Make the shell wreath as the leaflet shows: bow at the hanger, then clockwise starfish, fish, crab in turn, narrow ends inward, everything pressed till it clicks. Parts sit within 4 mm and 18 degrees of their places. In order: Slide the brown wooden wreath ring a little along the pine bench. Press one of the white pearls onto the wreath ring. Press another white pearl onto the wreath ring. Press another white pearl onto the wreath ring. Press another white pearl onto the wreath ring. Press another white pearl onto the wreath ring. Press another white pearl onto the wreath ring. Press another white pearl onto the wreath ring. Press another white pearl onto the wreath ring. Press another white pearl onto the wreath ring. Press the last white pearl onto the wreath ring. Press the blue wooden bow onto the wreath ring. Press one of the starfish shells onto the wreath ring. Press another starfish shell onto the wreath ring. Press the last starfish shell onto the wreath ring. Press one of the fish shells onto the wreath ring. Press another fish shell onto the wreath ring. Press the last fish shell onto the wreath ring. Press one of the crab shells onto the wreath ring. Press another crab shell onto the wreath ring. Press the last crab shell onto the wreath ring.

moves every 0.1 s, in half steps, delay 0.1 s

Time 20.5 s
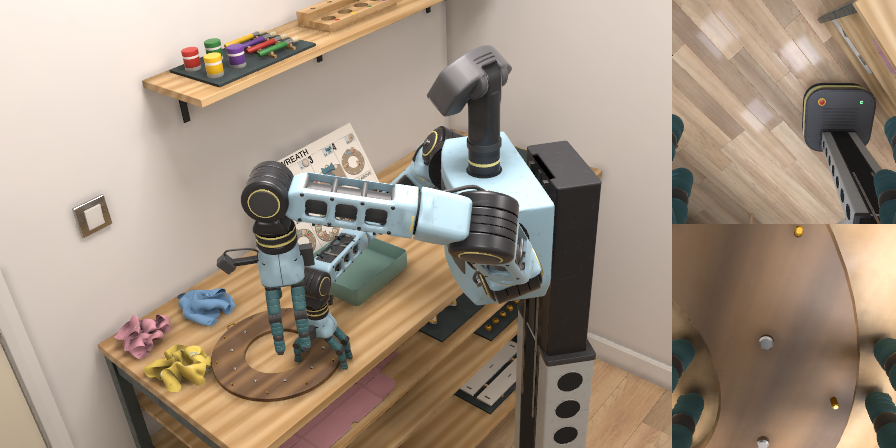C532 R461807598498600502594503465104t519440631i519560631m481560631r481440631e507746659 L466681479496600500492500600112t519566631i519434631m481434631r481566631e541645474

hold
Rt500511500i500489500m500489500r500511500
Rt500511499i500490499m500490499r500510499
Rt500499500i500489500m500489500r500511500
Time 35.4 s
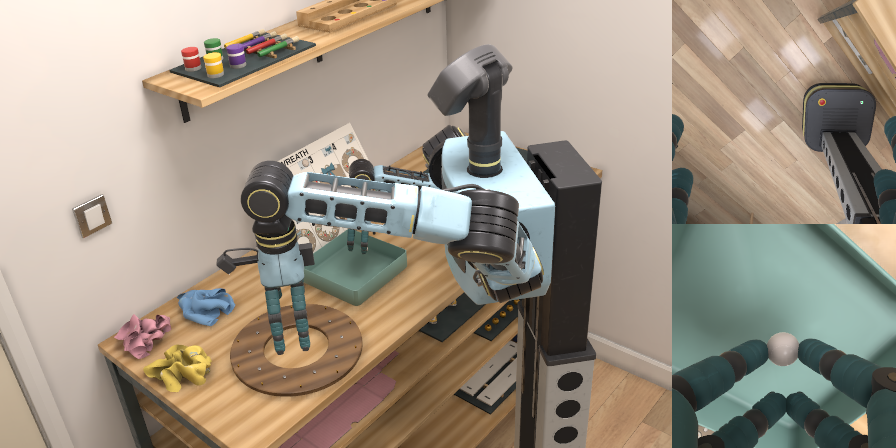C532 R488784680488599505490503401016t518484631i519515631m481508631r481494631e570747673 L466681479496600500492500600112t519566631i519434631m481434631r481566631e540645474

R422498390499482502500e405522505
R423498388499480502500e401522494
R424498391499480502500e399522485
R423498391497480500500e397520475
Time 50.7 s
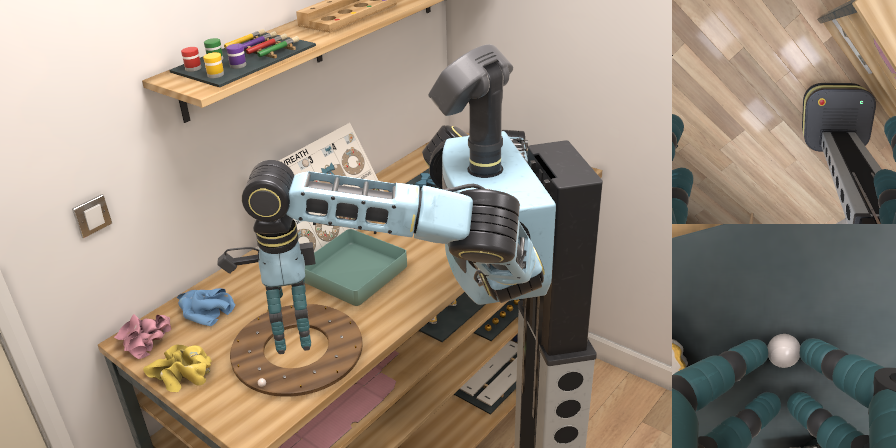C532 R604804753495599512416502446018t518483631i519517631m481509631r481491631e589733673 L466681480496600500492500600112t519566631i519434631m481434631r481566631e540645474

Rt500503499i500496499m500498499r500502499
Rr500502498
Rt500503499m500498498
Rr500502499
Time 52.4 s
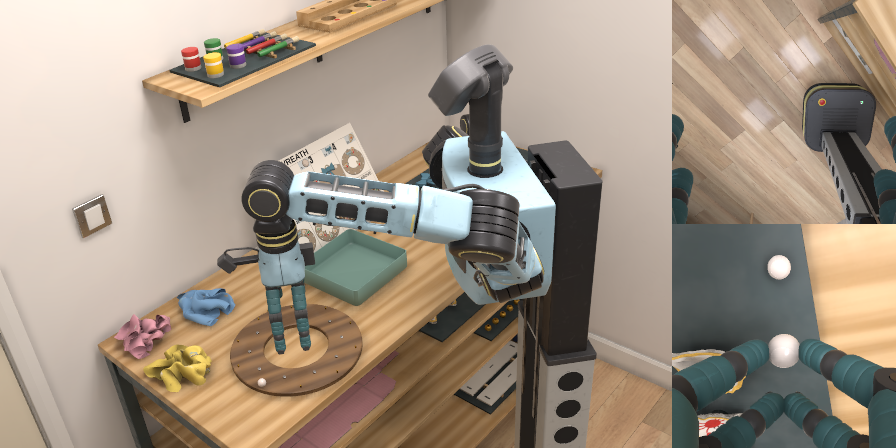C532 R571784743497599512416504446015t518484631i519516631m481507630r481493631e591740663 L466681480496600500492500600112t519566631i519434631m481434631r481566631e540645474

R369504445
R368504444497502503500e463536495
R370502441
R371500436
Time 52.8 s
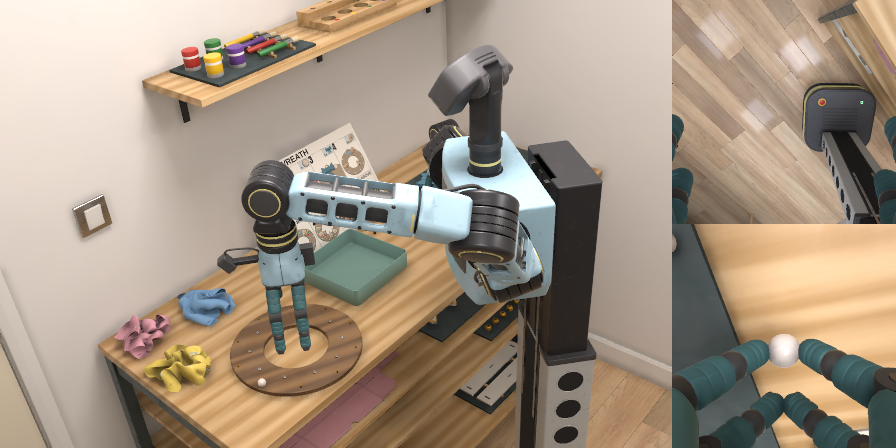C532 R549784734496599512415503447015t518484631i519516631m481507630r481493631e586745662 L466681479496600500492500600112t519566631i519434631m481434631r481566631e540645474

R375498429
R376498425
R378498421
R381498418
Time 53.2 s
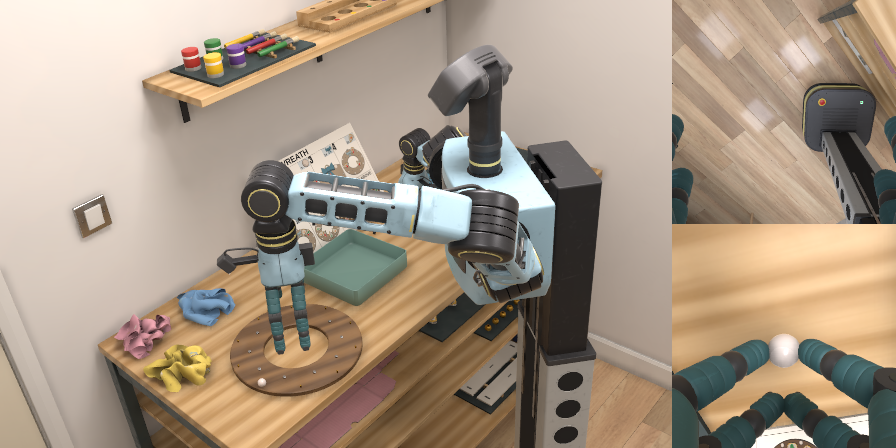C532 R527784722496599512415503447015t518484631i519516631m481507630r481493631e579749662 L466681479496600500492500600112t519566631i519434631m481434631r481566631e540645474

R386500415e445528501
R390500413
R396500410
R399500402
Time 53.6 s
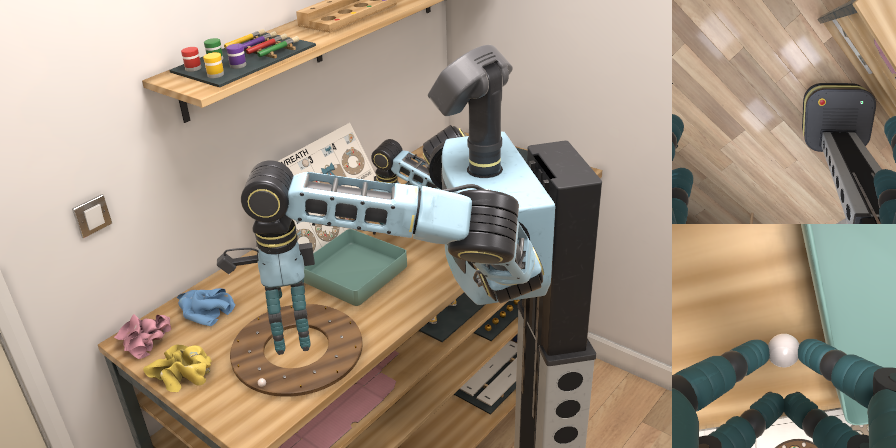C532 R508785708496599512415503447015t518484631i519516631m481507630r481493631e570754663 L466681479496600500492500600112t519566631i519434631m481434631r481566631e540645474

R403500398
R405500392
R410498388500500503500
R413498385
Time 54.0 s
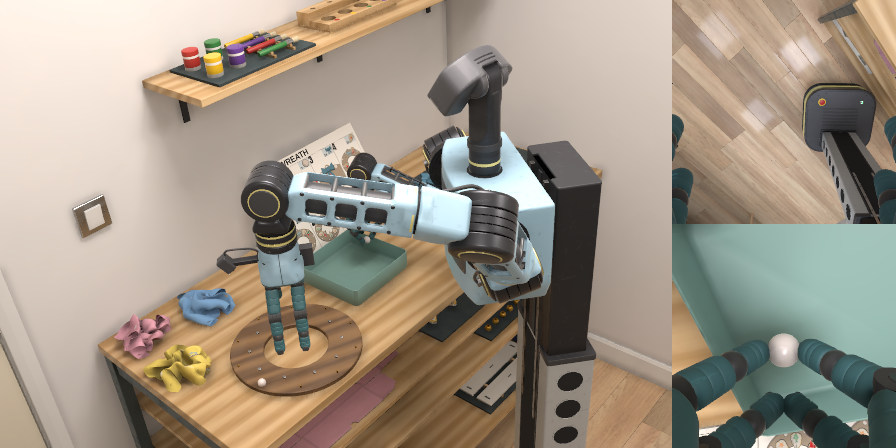C532 R493785692496599512415503447015t518484631i519515631m481507630r481493631e562756662 L466681479496600500492500600112t519566631i519434631m481434631r481566631e540645474

R420498383499500502500e427520472
R424500378
R428500377
R432498375e428506478
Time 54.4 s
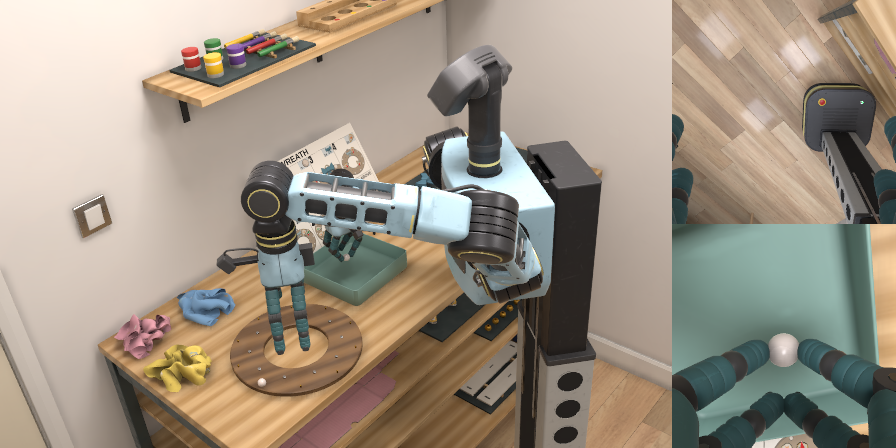C532 R477785670496599513415503448015t518484631i519515631m481507630r481493631e547760657 L466681479496600500492500600112t519566631i519434631m481434631r481566631e540645474

R437498374499500502500e430496497
R440500374e426488509
R444500372e421484508
R448500370e417482497
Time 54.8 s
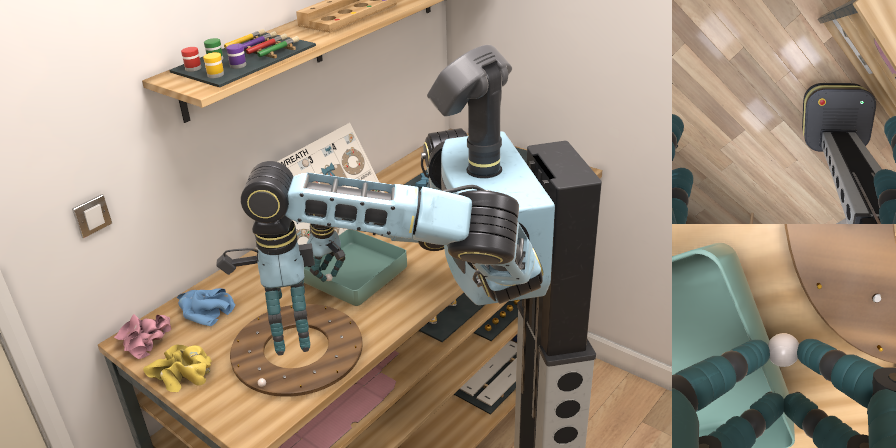C532 R467784651496599513415503448015t518484631i519515631m481507630r481493631e538760656 L466681479496600500492500600112t519566631i519434631m481434631r481566631e540645474

R455500365e416482483
R460498362e418484467
R466498359e422484450
R470496359e429484435
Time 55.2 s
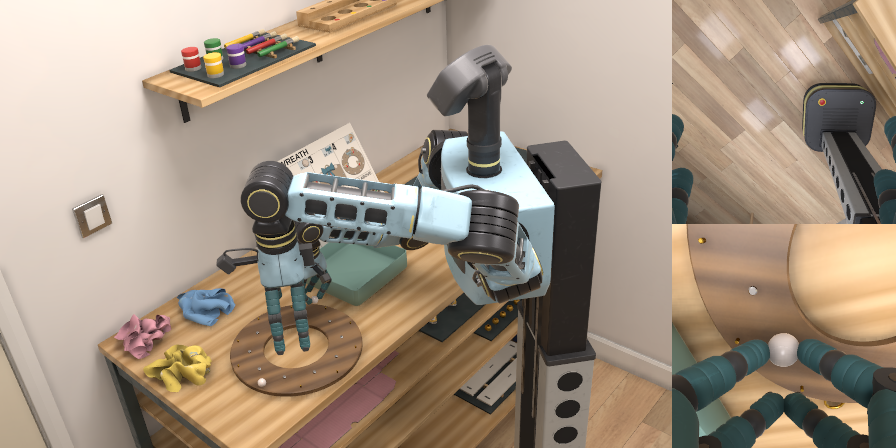C532 R459785628496599514415504448015t518484631i519515631m481507630r481493631e524757654 L466681479496600500492500600112t519566631i519434631m481434631r481566631e541645474

R473498359e438486418
R476502359e446486407
R479510361e456484405
R483518365
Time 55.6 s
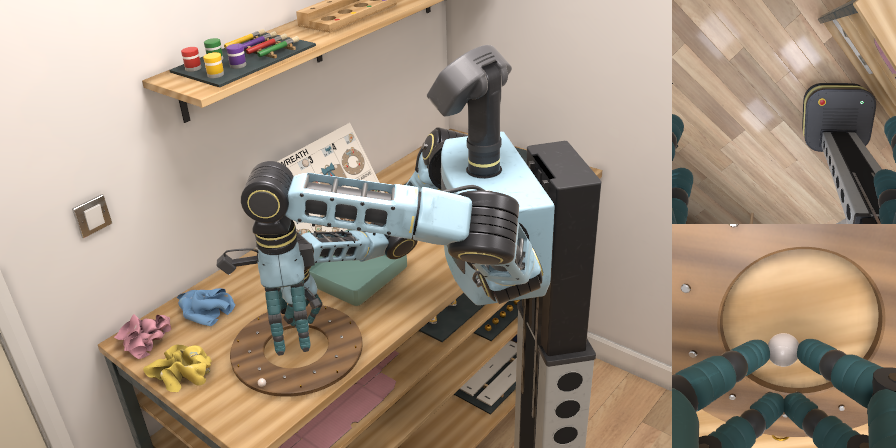C532 R454784604496599513415503448015t518485631i519515631m481507630r481493631e513754641 L466681479496600500492500600112t519566631i519434631m481434631r481566631e541645474

R487528371
R490538379
R495550411
R499556445
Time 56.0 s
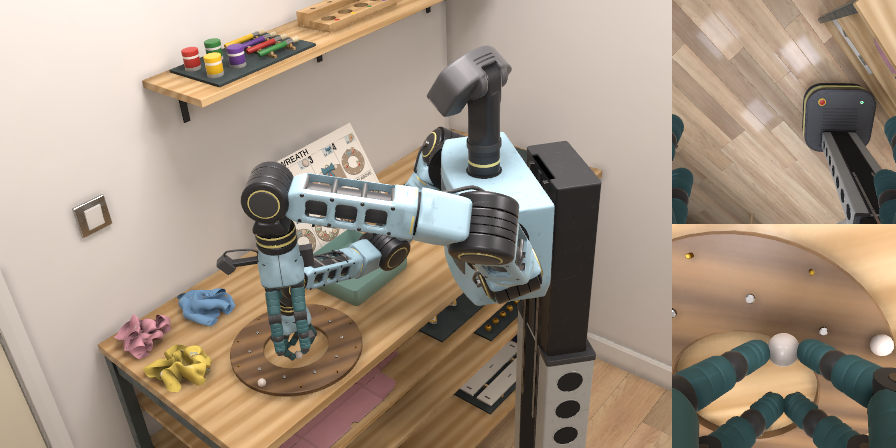C532 R451789582496599513415504448015t518485631i519515631m481507630r481493631e507751625 L466681479496600500492500600112t519566631i519434631m481434631r481566631e541645474

R502544476
hold
R503510500497502500500
hold
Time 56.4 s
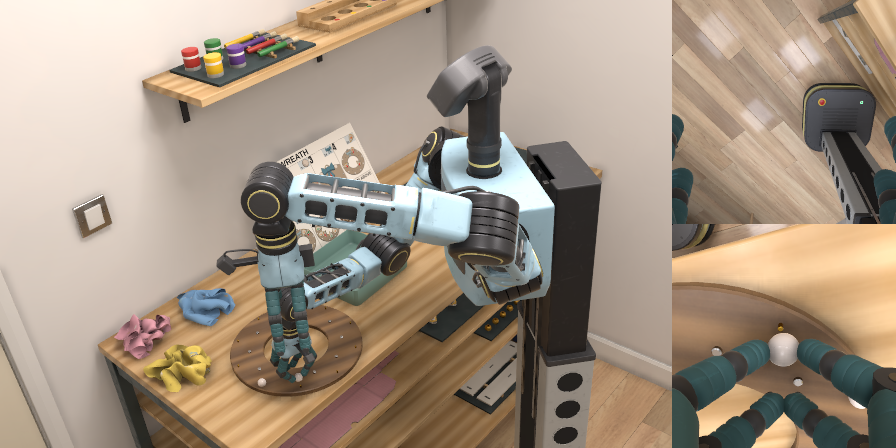C532 R451796575496599513415503448015t518485631i519515631m481507630r481493631e507750620 L466681479496600500492500600112t519566631i519434631m481434631r481566631e541645474

hold
hold
R503500503
R503504505
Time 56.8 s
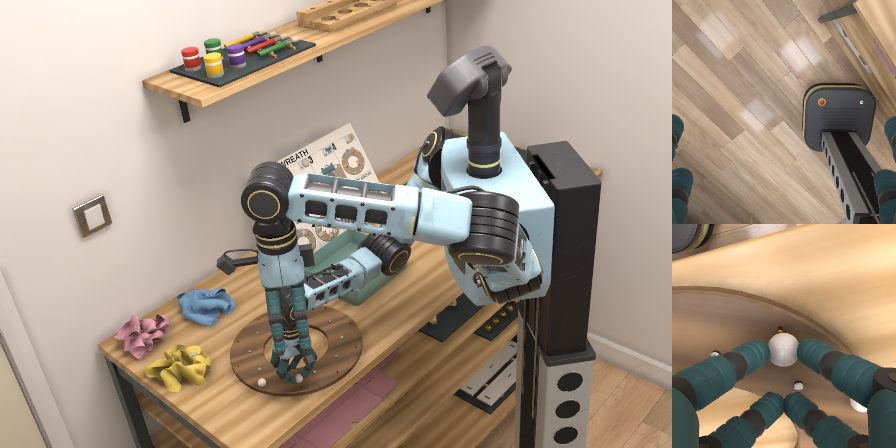C532 R451797574496599512414503449015t518485631i519515631m481507630r481493631e507750620 L466681479496600500492500600112t519566631i519434631m481434631r481566631e541645474

R503508505
R502512504
R502514501
R502514501
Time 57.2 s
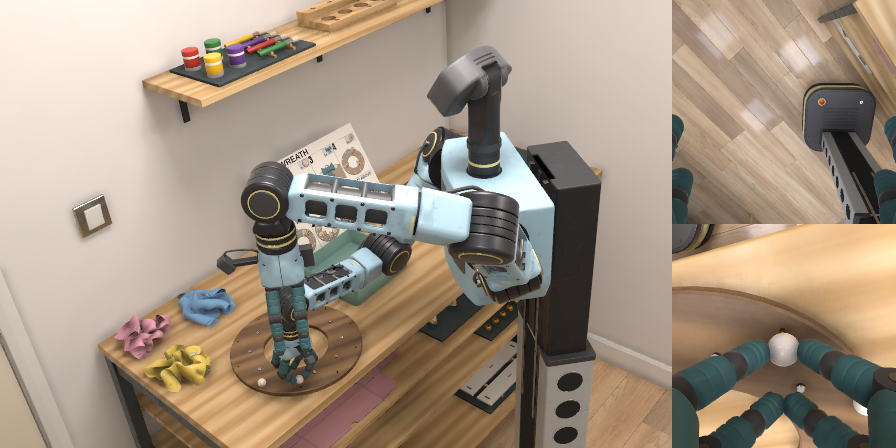C532 R451798575496599512414503449015t518485631i519515631m481507630r481493631e508750620 L466681479496600500492500600112t519566631i519434631m481434631r481566631e541645474

R503514503
R503514503
R503514503
R502514501
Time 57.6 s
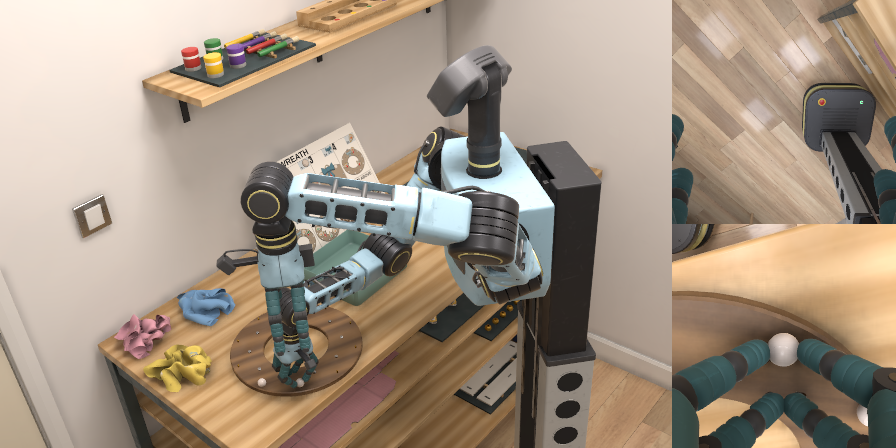C532 R451801575496599512414503449015t518485631i519515631m481507630r481493631e508751620 L466681479496600500492500600112t519566631i519434631m481434631r481566631e541645474

R502514501
R502512501
R503510503
hold
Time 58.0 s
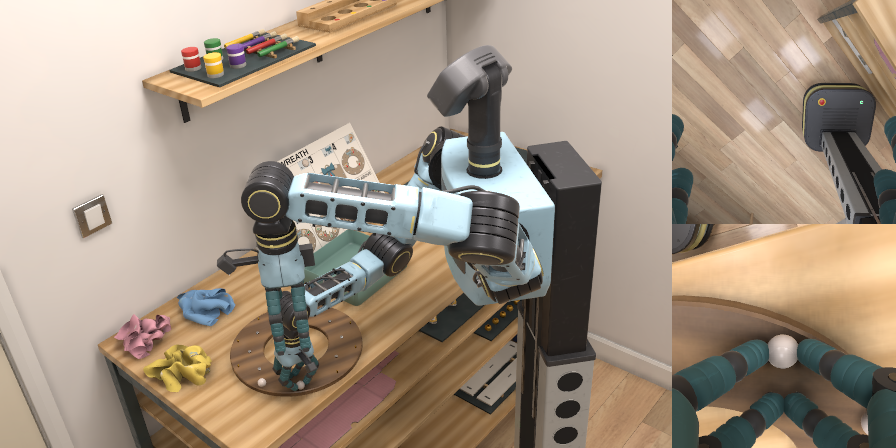C532 R451803575496599512414503449015t518484631i519515631m481507630r481493631e508751620 L466681479496600500492500600112t519566631i519434631m481434631r481566631e541645474

R500508503
hold
R502500501
hold
hold
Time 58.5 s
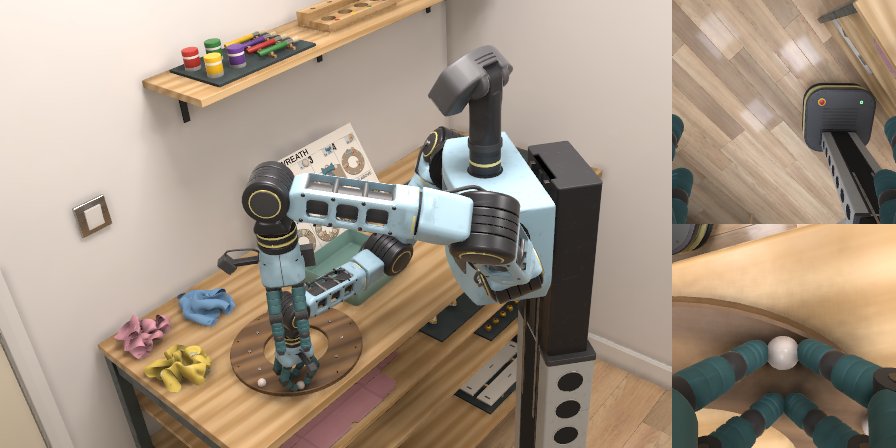C532 R451803575496599512414503449015t518484631i519515631m481507630r481493631e508751620 L466681479496600500492500600112t519566631i519434631m481434631r481566631e540645474

R502500501
hold
hold
R502498501t500502500i500498500
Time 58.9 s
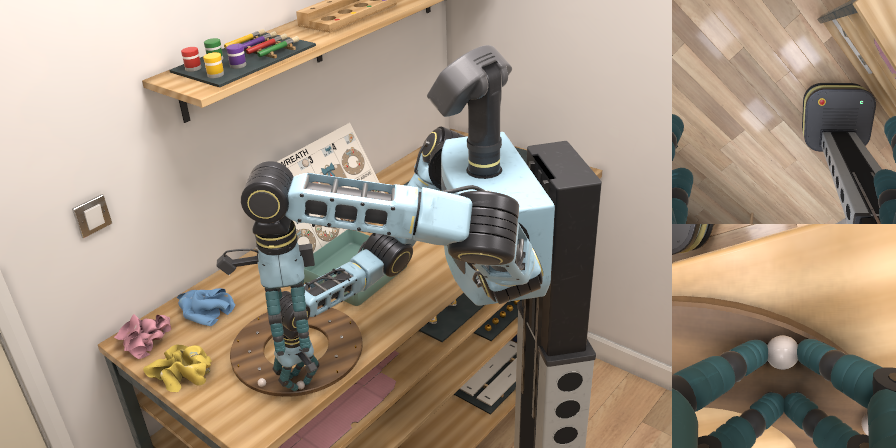C532 R451803575496599512414503449015t518484631i519515631m481507630r481493631e508751620 L466681479496600500492500600112t519566631i519434631m481434631r481566631e541645474

R502492501t500501500i500499500m500499500r500501500
R503474503t500499500i500501500m500501500r500499500
R504452501t500497500i500503500m500503500r500497500
R503430503t500494500i500505500m500507500r500493500
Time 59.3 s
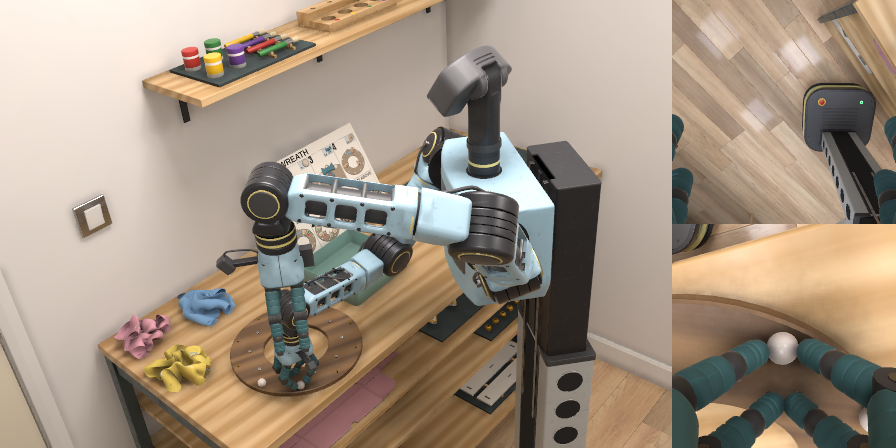C532 R451799575496599512414503449017t518483631i519516631m481508631r481492631e508751620 L466681479496600500492500600112t519566631i519434631m481434631r481566631e541645474

R503422503t500493500i500507500m500514500r500485500
R503436503t500496500m500513500
R502458501m500510500
R502480501
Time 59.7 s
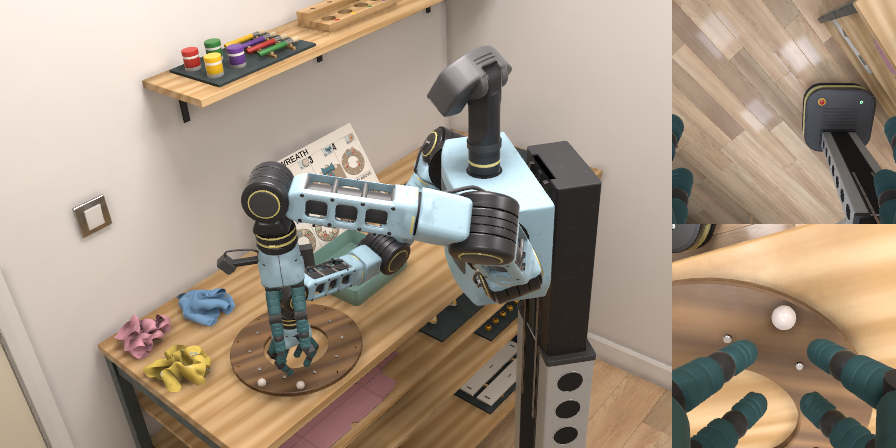C532 R451788575495599512414502449029t518477631i519522631m481521631r481479631e507749620 L466681479496600500492500600112t519566631i519434631m481434631r481566631e541645474

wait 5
R503498503
R502498504
hold
hold
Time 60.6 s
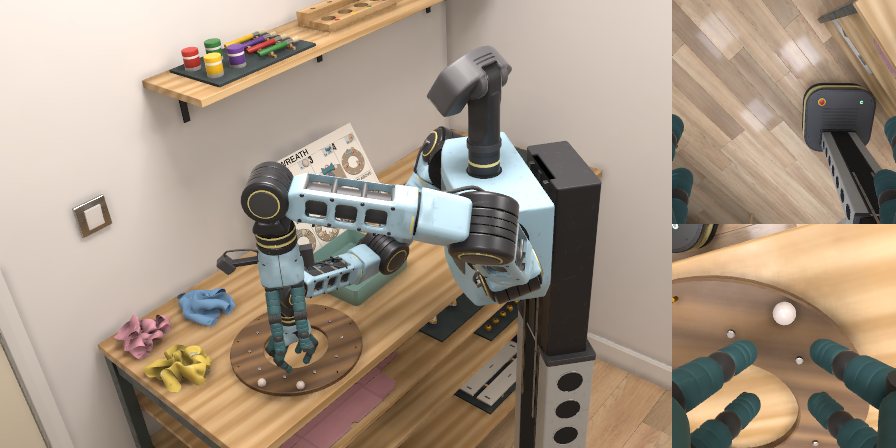C532 R451787575496599512414503449030t518477631i519523631m481523631r481477631e506749620 L466681479496600500492500600112t519566631i519434631m481434631r481566631e541645474

hold
hold
B496497500
B490491500
B482484500
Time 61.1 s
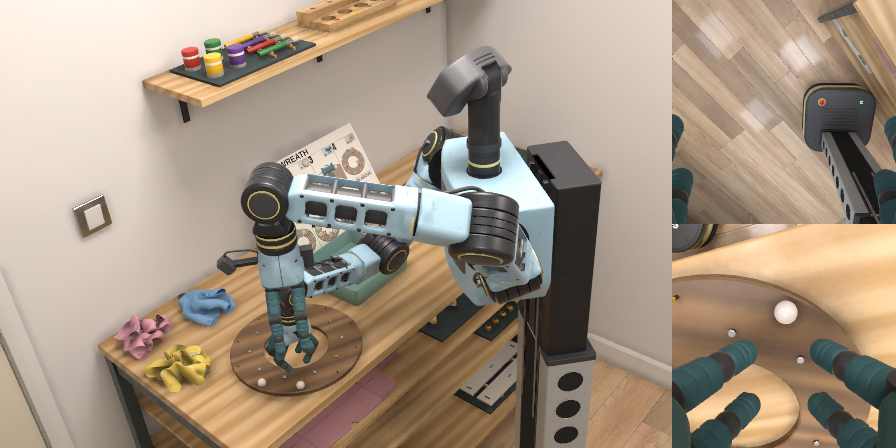C532 R452788576496599513414503449030t518477631i519523631m481523631r481477631e508749622 L467682480496600500492499600112t519566631i519434631m481434631r481566631e542645476

B475478500
B468473500
R506498505 B462467500
B457463500
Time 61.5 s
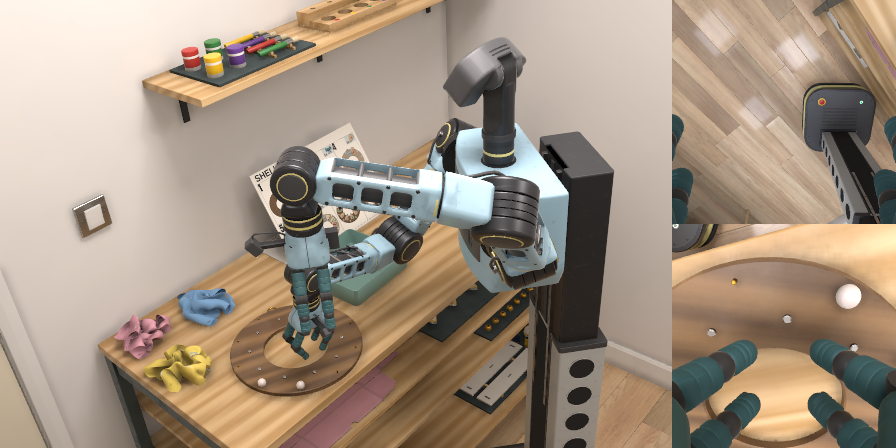C532 R464787589496599512414503449030t518477631i519523631m481523631r481477631e520749635 L479681493496600500492500600112t519566631i519434631m481434631r481566631e554645488

B452459500
B449457499
B447454499
B446453500
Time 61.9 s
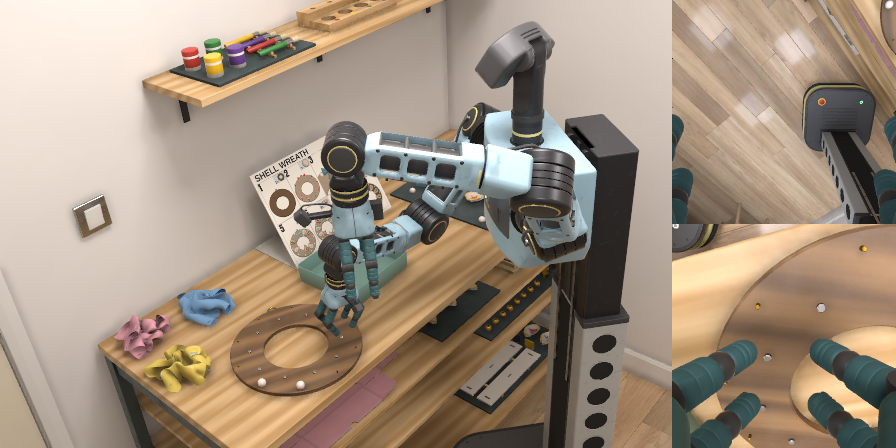C532 R481787606496599512414503449030t518477631i519523631m481523631r481477631e534749649 L496681510496600500493500600112t519566631i519434631m481434631r481566631e568645502

B446453500
B447455500
B450457500
B453459500
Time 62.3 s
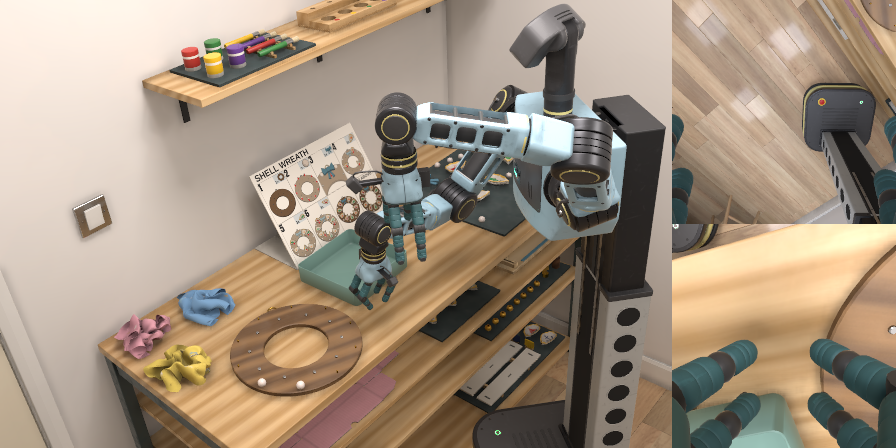C532 R502787628496599512414503449030t518477631i519523631m481523631r481477631e554749670 L516681532496600500493500600112t519566631i519434631m481434631r481566631e588645524

B457463500
B462467500
B468473500
B475478500
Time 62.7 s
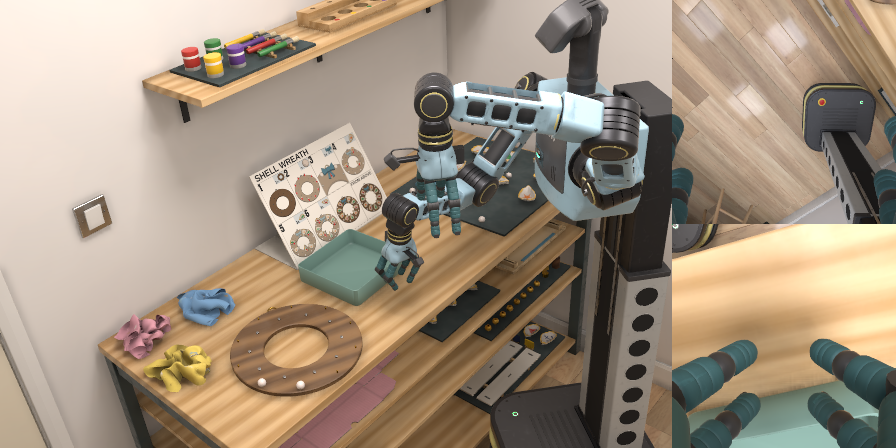C532 R519787646496599512414502449030t518477631i519523631m481523631r481477631e574749691 L534681550496600500493500600112t519566631i519434631m481434631r481566631e607645544

B482484500
B489491500
hold
hold
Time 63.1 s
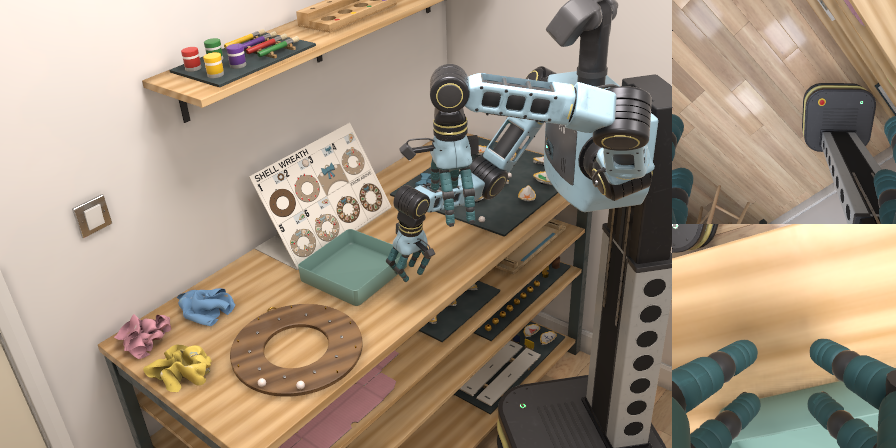C532 R524787651496599512414502449030t518477631i519523631m481523631r481477631e578749696 L538681555496600500493500600112t519566631i519434631m481434631r481566631e612645549

hold
hold
hold
hold
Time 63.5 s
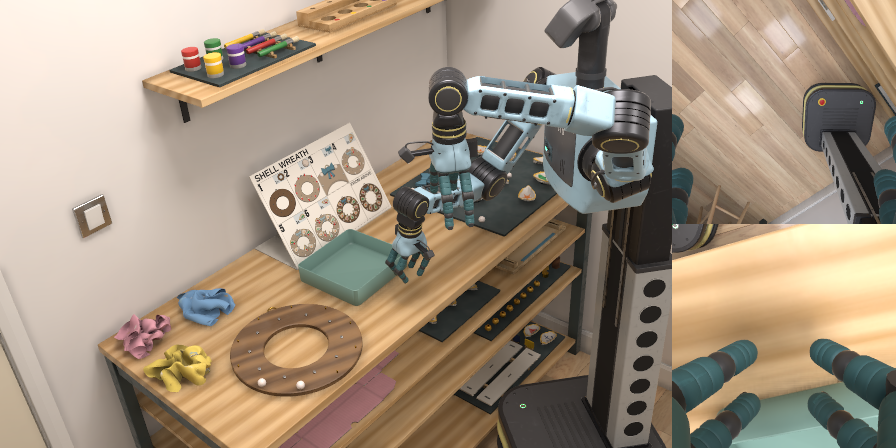C532 R523788650496599512414503449030t518477631i519523631m481523631r481477631e579749696 L538681554496600500493500600112t519566631i519434631m481434631r481566631e613645549

hold
hold
hold
hold
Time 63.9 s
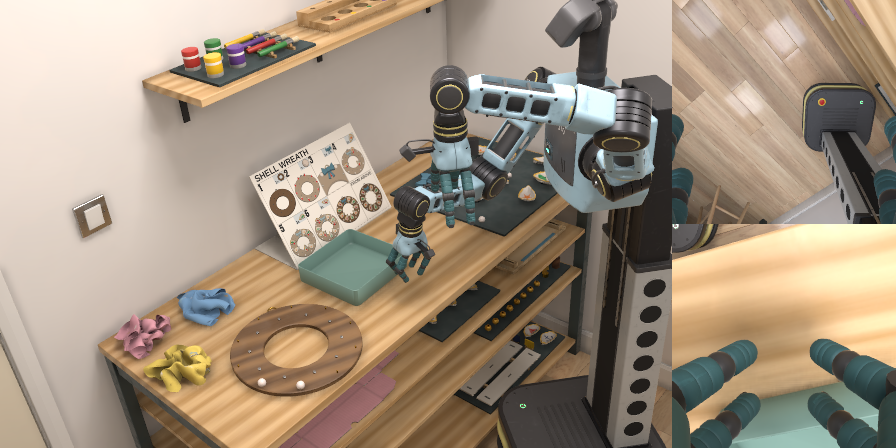C532 R523788650496599512414503449030t518477631i519523631m481523631r481477631e579749696 L538681554496600500493500600112t519566631i519434631m481434631r481566631e612645549

hold
hold
R505498525500510500500
R511500550500518500500
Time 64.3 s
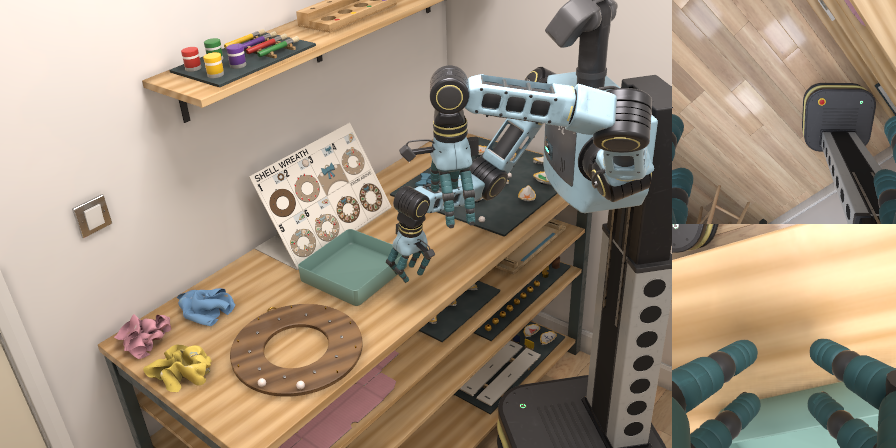C532 R524787651496599512414503450030t518477631i519523631m481523631r481477631e579749696 L538681554496600500493500600112t519566631i519434631m481434631r481566631e613645549

R517500581500528500500
R522500603500534500500
R527498620500538500500e528524582
R530498628500538500500e517510612
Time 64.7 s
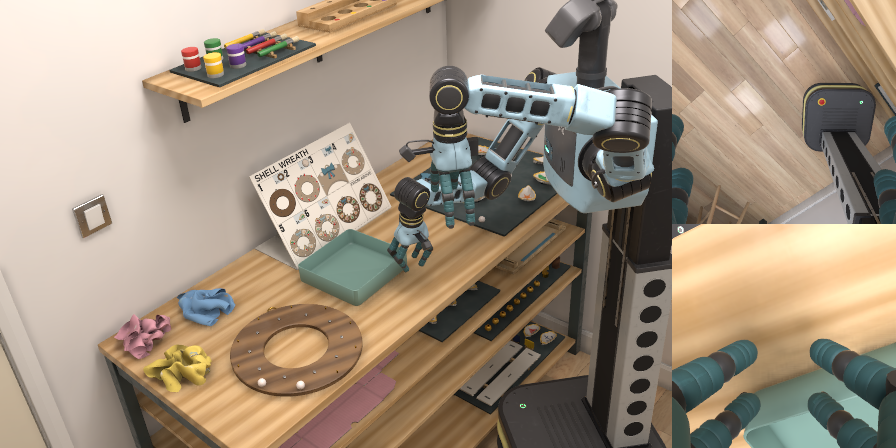C532 R527787666498599512406502466030t518477631i519523631m481523631r481477631e584754706 L538681554496600500493500600112t519566631i519434631m481434631r481566631e613645549

R530498635501536498500e515498628
R531500639501534498500e523494624
R531500639501532498500e537494610
R533500637501530498500e544488605
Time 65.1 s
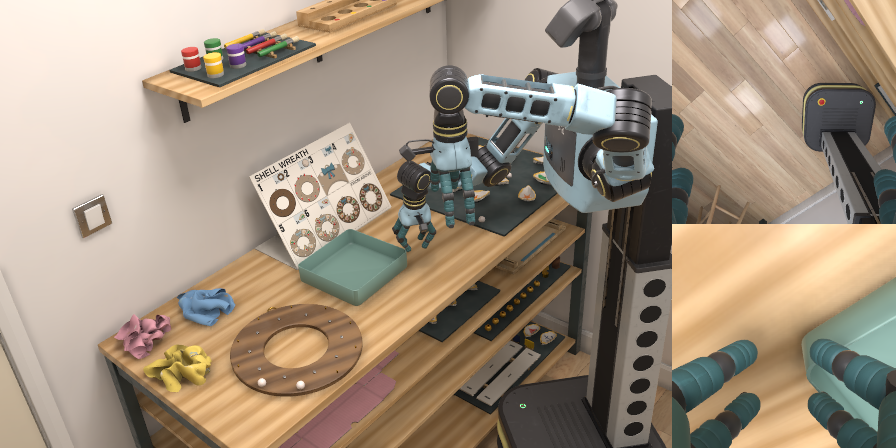C532 R531787688500599512401502486030t518477631i519523631m481523631r481477631e588754727 L538681554496600500493500600112t519566631i519434631m481434631r481566631e612645549

R533500637501526498500e542470614
R533502637501522498500e539448627
R530500638501520498500e539428632
R531500636501518498500e544420623
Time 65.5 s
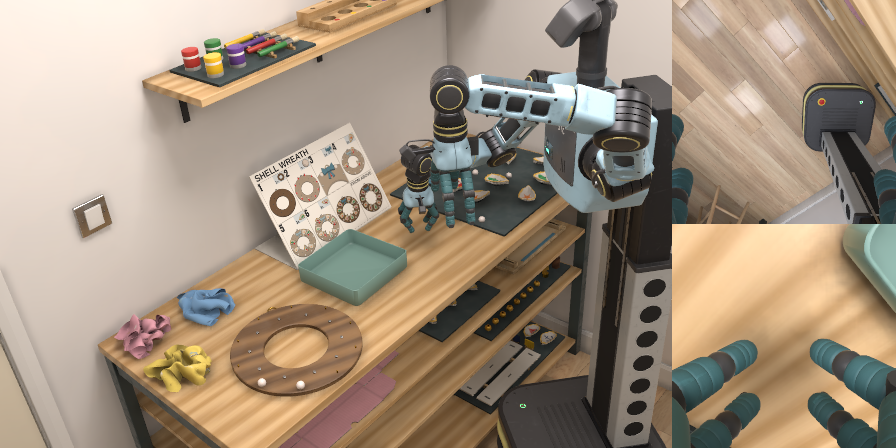C532 R536788708502599512400502498030t518477631i519523631m481523631r481477631e594751742 L538681554496600500493500600112t519566631i519434631m481434631r481566631e612645549

R531498636498514499500
R534498633498510499500
R532498635
R531498636
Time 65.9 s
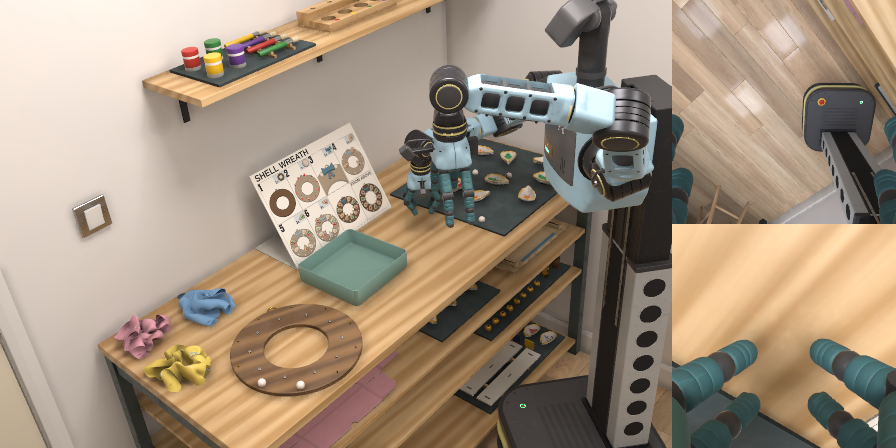C532 R541788734503599511400502507030t518477631i519523631m481523631r481477631e606734764 L538681555496600500493500600112t519566631i519434631m481434631r481566631e612645549

R528498636503498500500
R527496635503494500500e556444535
R527494635503490500500e558462521
R528496636501486498500e556480510
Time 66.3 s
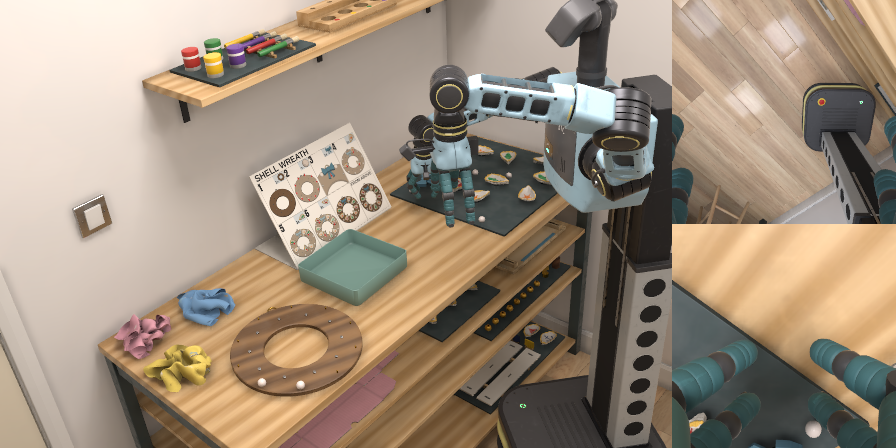C532 R546787757503599511400502504030t518477631i519523631m481523631r481477631e616724772 L538681555496600500493500600112t519566631i519434631m481434631r481566631e612645549

R531498636503484500500
R531502636503480500500
R531502636503478500500
R533504637503474500500
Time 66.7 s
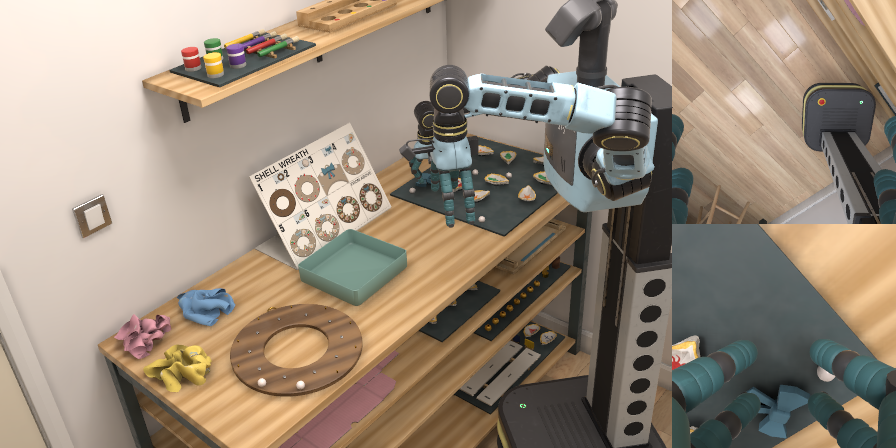C532 R550787780501599511400502493030t518477631i519523631m481523631r481477631e624722772 L538681555496600500493500600112t519566631i519434631m481434631r481566631e612645549

R533502637503472500500
R534502636503468500500
R534500633503466500500
R532504632503466500500
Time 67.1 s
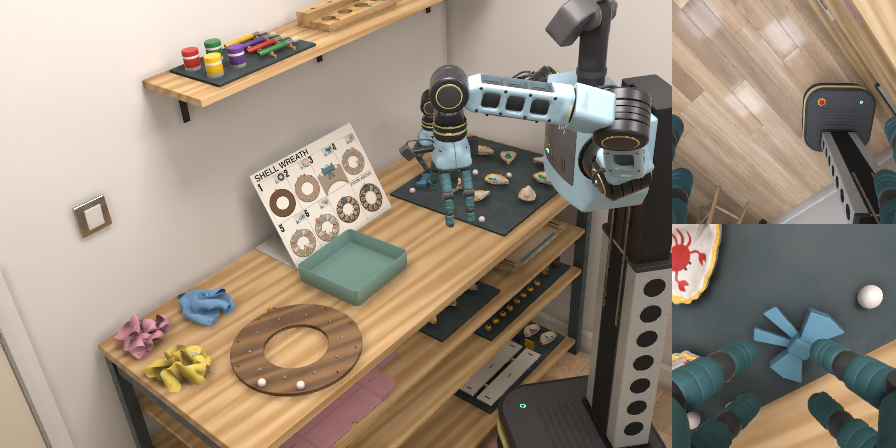C532 R555788804499599511403502475030t518477631i519523631m481523631r481477631e626721773 L538681555496600500493500600112t519566631i519434631m481434631r481566631e612645549

R532510629503464500500
R531518620503464500500
R527532597503466500500
R521538569503472500500
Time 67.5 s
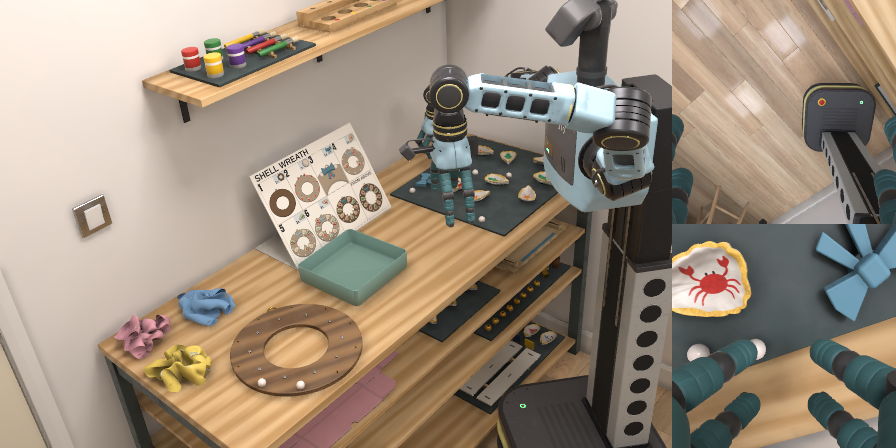C532 R559790824496599511409501458030t518477631i519523631m481523631r481477631e622719774 L538681555496600500493500600112t519566631i519434631m481434631r481566631e612645549

R513532539503482500500
hold
hold
hold
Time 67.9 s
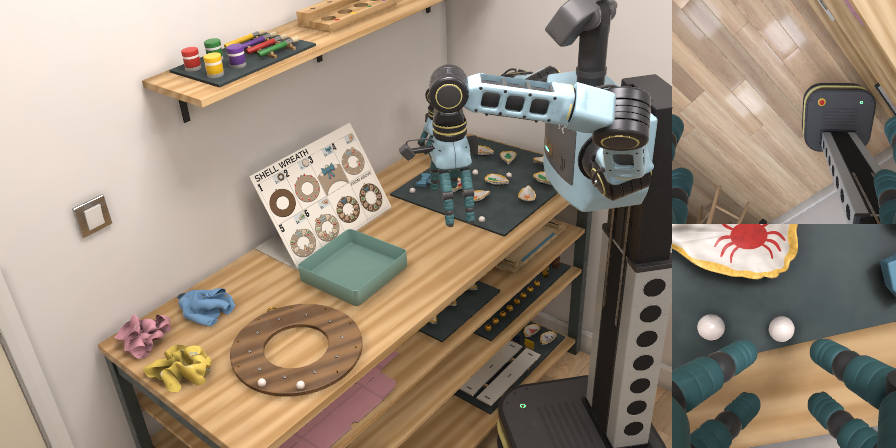C532 R560794831495599511414502449030t518477631i519523631m481523631r481477631e616720774 L538681555496600500493500600112t519566631i519434631m481434631r481566631e612645549

hold
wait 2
R503498497
R502498494e502494504
hold
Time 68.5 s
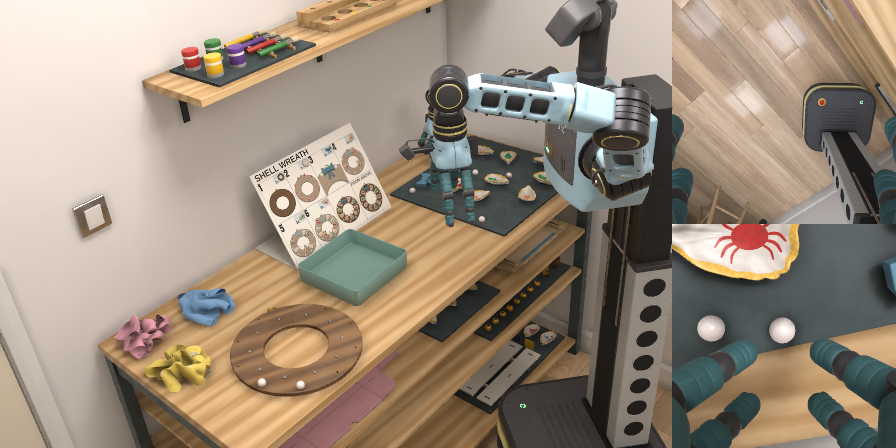C532 R561795831495599512414502449030t518477631i519523631m481523631r481477631e616719774 L538681555496600500493500600112t519566631i519434631m481434631r481566631e612645549

hold
hold
hold
R501518506
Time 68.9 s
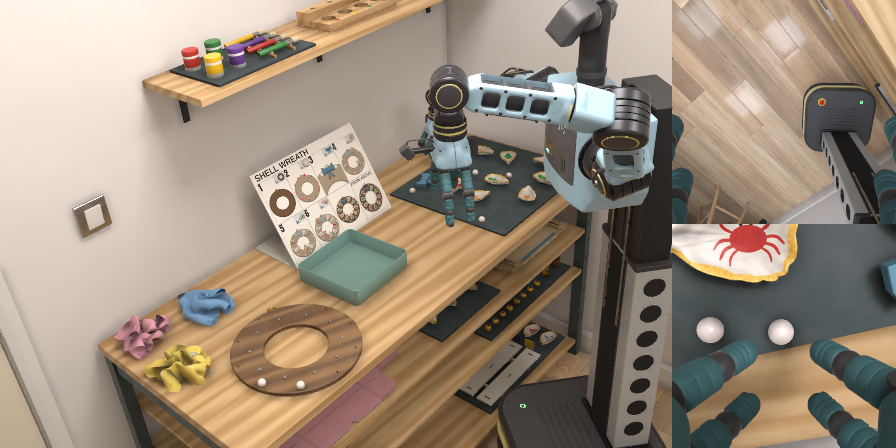C532 R560795830495599512414502449030t518477631i519523631m481523631r481477631e617719774 L538681555496600500493500600112t519566631i519434631m481434631r481566631e612645549

R498538512
R498548512
R498544506501500498500
R500530503
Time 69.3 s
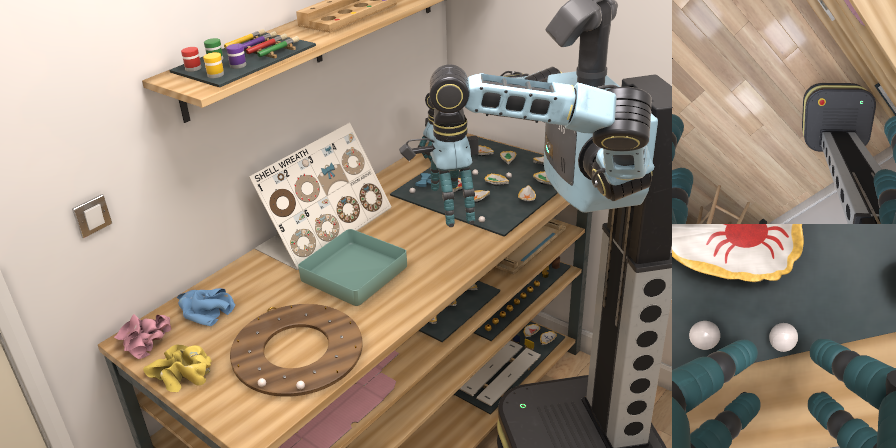C532 R560800832495599511414502449030t518477631i519523631m481523631r481477631e612721773 L538681555496600500493500600112t519566631i519434631m481434631r481566631e612645549

R500520500
hold
hold
hold
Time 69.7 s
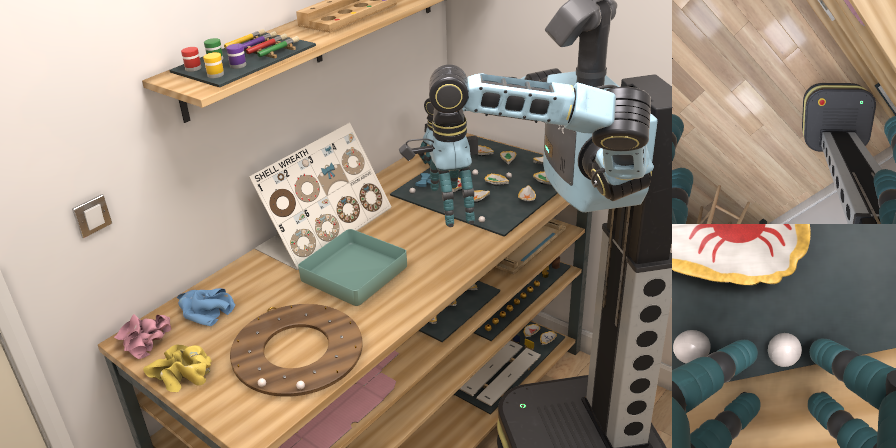C532 R560804833496599512414503449030t518477631i519523631m481523631r481477631e608724771 L538681555496600500493500600112t519566631i519434631m481434631r481566631e612645549

hold
Rt500505500i500495500m500496500r500505500
hold
Rt500505500
Rt500505500i500495500m500496500r500505500
